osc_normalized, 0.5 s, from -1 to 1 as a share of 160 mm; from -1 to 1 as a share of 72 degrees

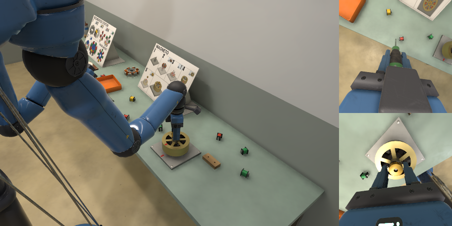R 544 -151 105, 0 0 -100, -70 -71 0, 43. L 448 242 242, 52 0 -85, 0 -100 0, 30. Base. Camera -134 -668 836, 63 51 -59, 64 -77 1

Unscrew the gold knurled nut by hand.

[0.001, -0.001, 0.000, 0.000, -0.001, -0.821, 0.09, 0.000, 0.000, 0.000, 0.000, 0.000, 0.000, 0.99, 0.000, 0.000, 0.000]
